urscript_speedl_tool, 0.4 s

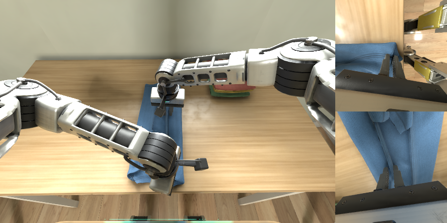R 0 496 352, -1 100 7, -100 -1 6, 13. L 11 494 109, 14 99 0, -27 4 -96, 9. Base. Head 0 54. Camera 1324, 0 81 58, 100 0 0

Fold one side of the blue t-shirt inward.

speedl(in_tool([0.002, 0.002, 0.002, 0.00, 0.00, 0.00]), a=5) # right
rq_move(214) # right
speedl(in_tool([0.000, 0.000, 0.000, 0.00, 0.00, 0.00]), a=5) # left
rq_move(213) # left
set_base([0.000, 0.000, 0.000])
set_head([0.00, 0.00])
